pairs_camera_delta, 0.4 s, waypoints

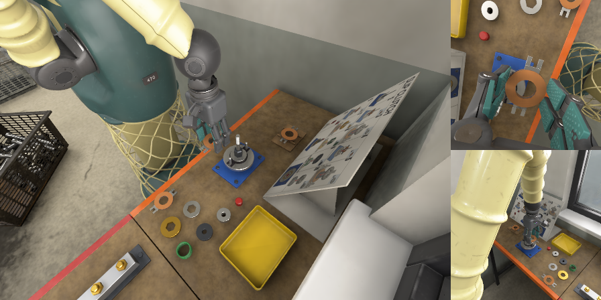R -34 -34 564, 8 61 79, -73 -50 46, 55. Base. Camera 588, -7 -61 -79

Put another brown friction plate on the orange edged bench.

position x=-67 y=+87 z=+64 rotation rx=-0.1 ry=-0.2 rz=+0.2 grip=-6 | base forward=+0 left=+0 turn_left=+0.0
